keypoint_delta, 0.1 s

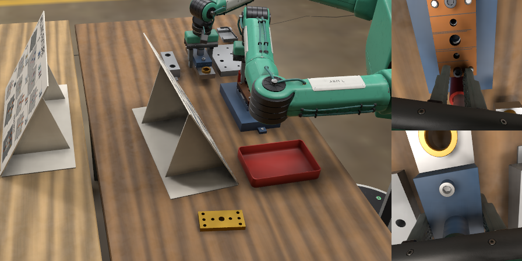R 62 930 1614, 0 100 0, -97 0 -24, 56. L 212 869 1428, 0 100 1, -100 0 2, 20. Camera 958, 3 61 79, 100 -5 0

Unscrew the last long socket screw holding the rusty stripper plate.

R501492500489500497509500502 L501500499505500519494500481
